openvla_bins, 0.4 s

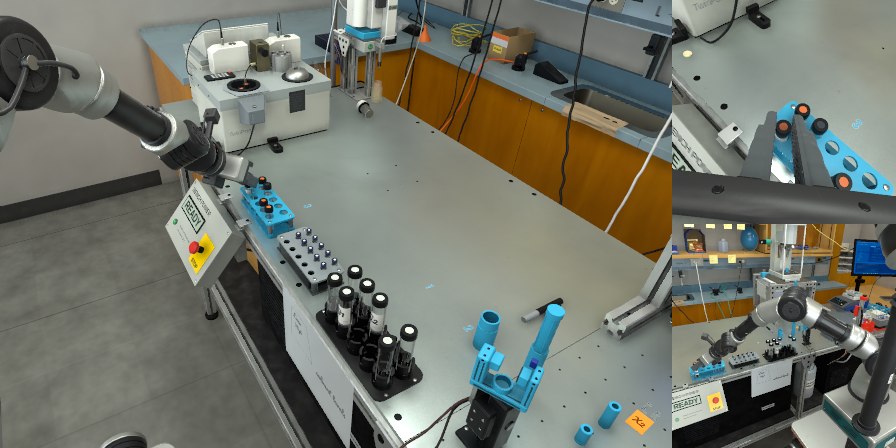R -203 -100 1126, 26 14 96, 93 24 -28, 18. Camera 667, 2 -80 -60

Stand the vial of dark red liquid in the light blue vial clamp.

131 98 102 127 129 129 20
